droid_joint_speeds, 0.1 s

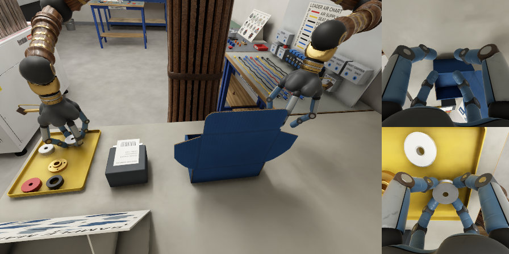R joints 91 64 -108 100 61 -78 -124, 512 -563 22, 0 0 -100, -76 65 0, 46, tips 0 -33 178, 34 1 178, 0 33 178, -32 -1 178. L joints 65 75 -107 121 67 -71 -71, 581 236 156, 14 -17 -98, 65 76 -4, 55, tips 0 37 179, 37 0 179, 0 -37 179, -37 0 179. Torso joints 499. Base. Camera 1075 -183 549, -76 12 -64, 10 99 6

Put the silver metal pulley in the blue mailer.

[0.04, 0.10, 0.10, 0.18, 0.09, -0.14, 0.06, 0.84, 0.000, 0.000, 0.000, 0.000, 0.000, 0.000, 0.012, -0.002, 0.002, 0.000, 0.000, 0.000, 0.00, 0.00, 0.00, 0.01, 0.00, 0.00, 0.00, 0.72, 0.000, 0.000, 0.000, 0.000, 0.000, 0.000, 0.000, 0.000, 0.000, 0.000, 0.000, 0.000, 0.001, 0.000, 0.000, 0.00]
